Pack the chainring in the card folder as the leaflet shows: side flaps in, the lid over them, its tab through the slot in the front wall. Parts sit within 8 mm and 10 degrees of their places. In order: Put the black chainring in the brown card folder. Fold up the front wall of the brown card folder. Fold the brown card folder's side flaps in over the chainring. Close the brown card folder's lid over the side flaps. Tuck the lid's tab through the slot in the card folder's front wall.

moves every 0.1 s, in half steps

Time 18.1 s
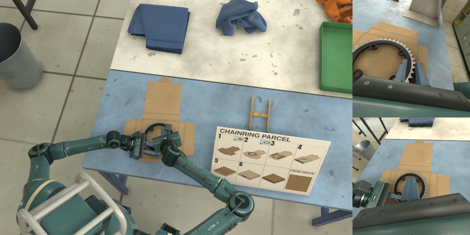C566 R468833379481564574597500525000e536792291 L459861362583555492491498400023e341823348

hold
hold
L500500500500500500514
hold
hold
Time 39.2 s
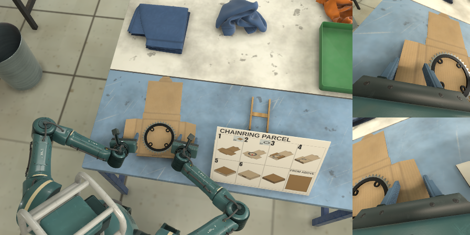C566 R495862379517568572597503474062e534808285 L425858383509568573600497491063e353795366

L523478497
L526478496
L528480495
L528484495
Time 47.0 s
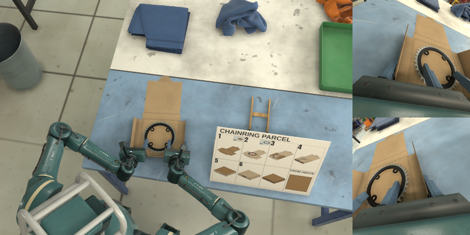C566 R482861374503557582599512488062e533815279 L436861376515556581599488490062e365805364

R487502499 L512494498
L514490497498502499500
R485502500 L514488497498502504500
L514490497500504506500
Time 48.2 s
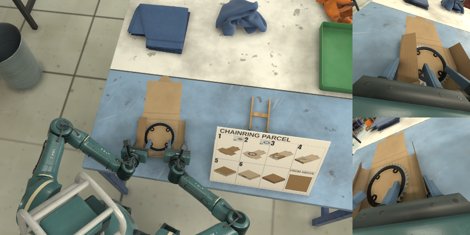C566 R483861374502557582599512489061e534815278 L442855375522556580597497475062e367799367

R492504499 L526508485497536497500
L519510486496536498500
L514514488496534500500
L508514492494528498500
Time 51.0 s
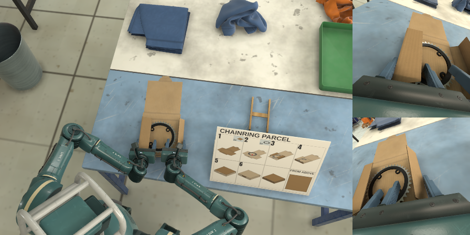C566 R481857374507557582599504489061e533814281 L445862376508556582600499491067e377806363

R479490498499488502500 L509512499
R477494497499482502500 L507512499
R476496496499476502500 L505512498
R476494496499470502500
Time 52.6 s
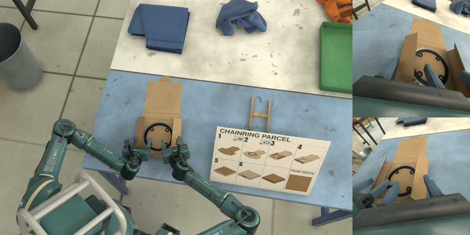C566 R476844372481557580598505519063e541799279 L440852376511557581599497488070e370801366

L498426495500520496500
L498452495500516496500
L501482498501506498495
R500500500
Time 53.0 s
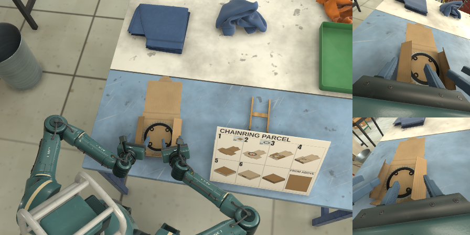C566 R476844373483557580598505518063e541799279 L440844375520557580598495479068e365795368

L500500500500500500500
hold
hold
L502502501
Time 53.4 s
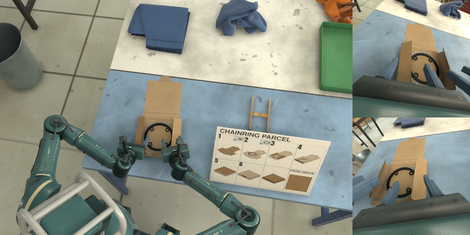C566 R476844373482557580598505518063e541799279 L439844375520557579598495479068e364795368

hold
hold
R487496505497502507503 L480496533501510503485
R472492510494506515494 L458492563501522503470
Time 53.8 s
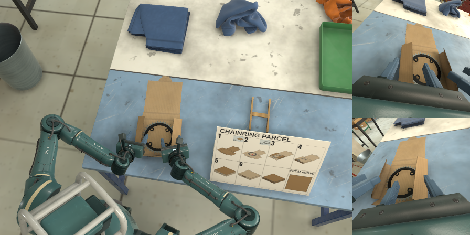C566 R475843373481557580598509517066e540799280 L437844379523557579597496474058e362794368

R456484516493510521500 L448490578503526503500
R447484517491512527489 L451492575502526505471
R444484520491512531500 L460492574502528505500
R441490521490512533496 L464496574501530503480
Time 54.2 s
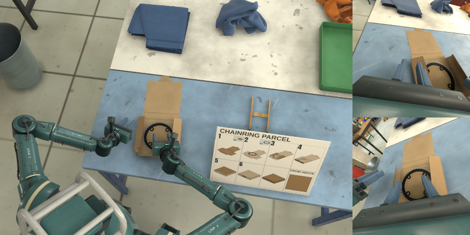C566 R464840377476558578595529507049e535802287 L428842395537557573590499456022e339785364

R439498520490514533500 L479500571502530501500
R439506520489514532496 L493504567503532499492e468480484
R441514521489512530500 L505506565503536499500
R444520520493510527496 L509506565503536499497
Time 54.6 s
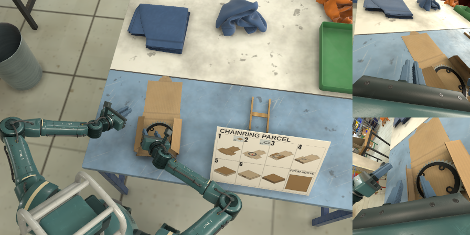C566 R451842381470558576586550495041e527808293 L426843410553556563576500436005e331780360

R446532514495508522500 L513510562503536499500
R452538510496506514493 L514512560502536496495
R458544506 L515516556502536494500
R464542504499500502478 L518518555502536494500
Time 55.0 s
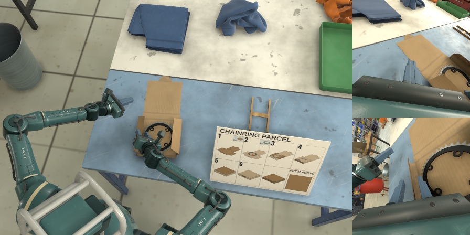C566 R441850383468557576581557491030e519816296 L429846422569553548557500418000e334779362

R475526502500500500500 L519526552504536495500
R488508502500500500475 L520524545504534495500
R496498500 L512518527502520496500
hold
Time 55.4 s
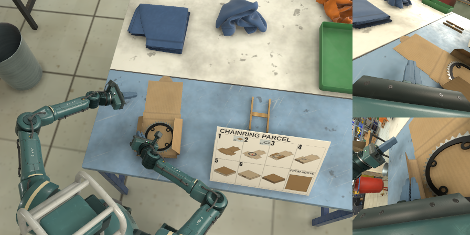C566 R439852384468557576581557491002e516819297 L432851430579550535541500409000e343783366

L500498500501500498500
hold
hold
hold
hold
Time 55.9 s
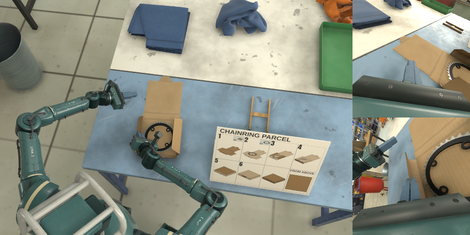C566 R439852384468557576581557491001e516818297 L432850430579550535541500409000e343783365

R499494497507500499500
R500490496513500499500
R499488491518500499500
R499486491522500499500
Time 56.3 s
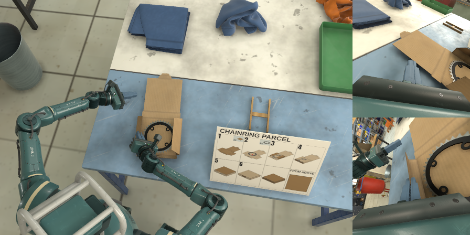C566 R438850382468550581582557497001e516821295 L432850430579550535541500409000e343783365

R499486491522500499500
R499486491520500498500
R499490493513502499500
R500494496509502499500
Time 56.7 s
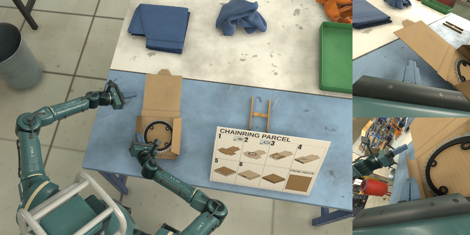C566 R438848381470540586583556503001e516826290 L432850430579550535541500409000e343783365

R499498497504500500500
hold
hold
L517512507
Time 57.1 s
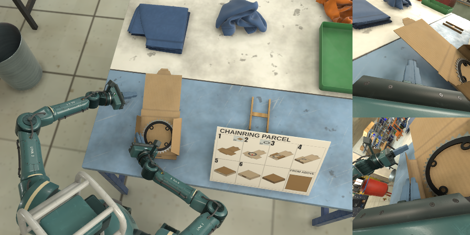C566 R438848381469539587583556504001e516826289 L432850431579550536541500409000e343783365

L535522515
L550532521
L553532524
L549532523
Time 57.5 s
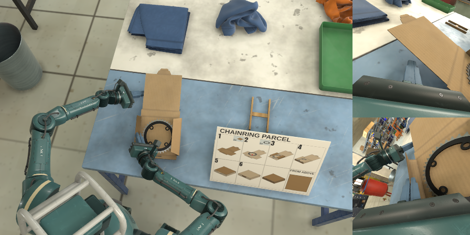C566 R438848381469539587583556504001e515826289 L441856434579550535541500409000e354789367

R499500502 L541526522
R500506506491500501500 L525512513500502500500
R500512511482500501500 L512498503
R500516511478500501500 L500482494500506500500
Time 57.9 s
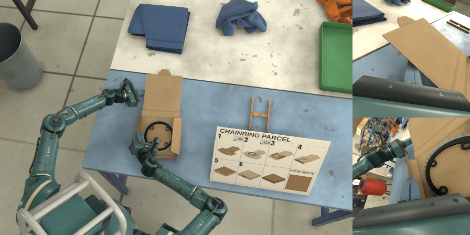C566 R438850382469546583582557499001e515824292 L447859437580550534539500408000e363793368

R501516509477498503500 L496468483500510500500
R501514507480498502500 L494454474502514501500
R501512507484500502500 L495450465500516500500
R500506504491500501500 L494450463500516500500
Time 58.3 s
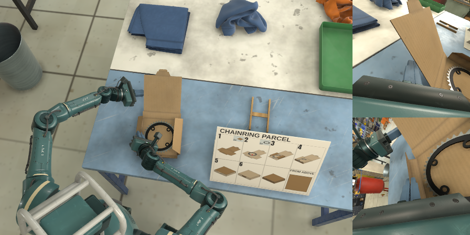C566 R438852384468556577581558492001e515819296 L446849431583550526530500405000e357786368

R500502500 L493456460499516502500
R500500500498498499500 L494464463500514500500
L497476471500510500500
L502498496500502500500
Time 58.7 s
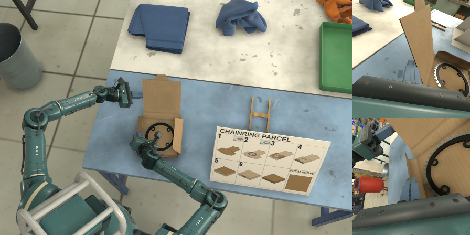C566 R438852384468557576582557492001e516818297 L445843425584550519522500402000e352779368

R500500500 L504518521500494500500
L507542540498486499500
L508554549498480499500e543544505
L507562544500478500500
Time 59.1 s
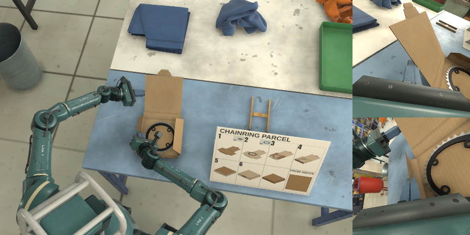C566 R439852384468557576582557491001e516818297 L446852433582550528532499405000e357785369

L506560537502480501500
L501544524500486500500
R498500499500500500527 L499526513500490500500
R503502499 L498510504
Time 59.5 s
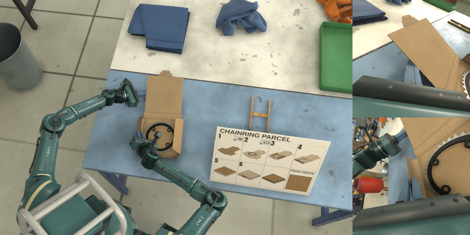C566 R438852384468557576582557491012e516819298 L447860437579550535541500409000e362793368

R506504500 L499504502
hold
hold
hold
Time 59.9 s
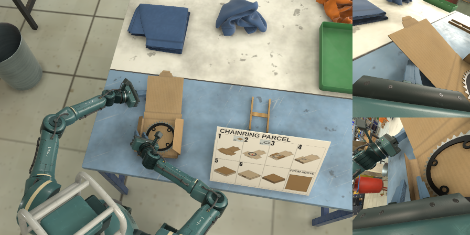C566 R439853384468557576582557491028e516819297 L447860437579550536541500409000e362793368

R502502496496500490506
R504504495494498478513
R502504494492498473500
R505508493490500472519
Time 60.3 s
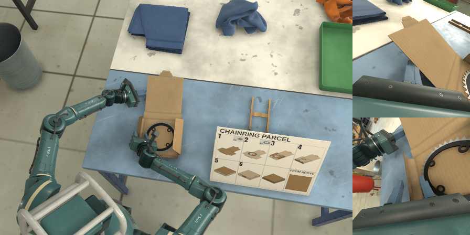C566 R440853383477565573589544489046e515815301 L447860437579550536541500409000e362793368

R506508496491500470500
R512510498495500470524
R513512499497500471500
R514514497498500475522
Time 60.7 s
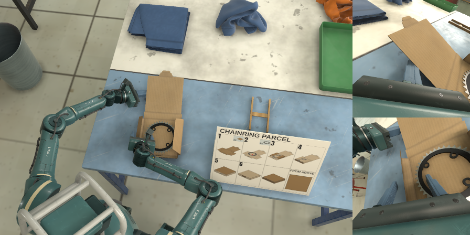C566 R442856382491571570596524488078e511811306 L447860437579550536541500409000e362793368

R512512497497500481500
R513512499497500486515
R513514499499500491500
R512516498500500494500
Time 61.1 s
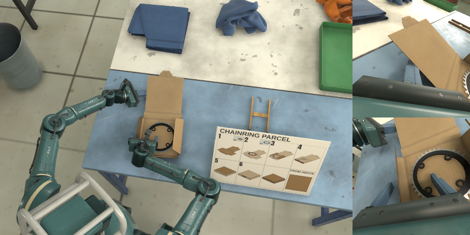C566 R445858382498572569598515488098e510810307 L447860437579550536541500409000e362793368

R507516499
R504516500500500500495
R504512500499500502500
R506512500498500504489
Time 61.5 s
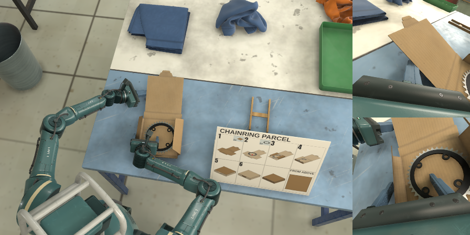C566 R446860382498572570598514488090e511811306 L447860437579550536541500409000e362793368

R505510498499500508500
R510508498499500513492
R512506498500500515500
R510506498500500515491
